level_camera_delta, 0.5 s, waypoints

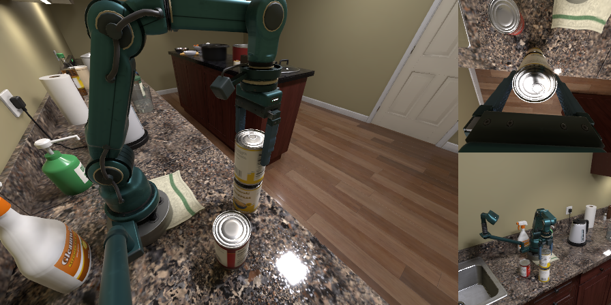R 51 223 298, 0 100 0, -57 0 82, 75. Camera 420, 0 61 79, 100 0 0

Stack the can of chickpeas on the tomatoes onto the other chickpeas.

R500509500500500500490
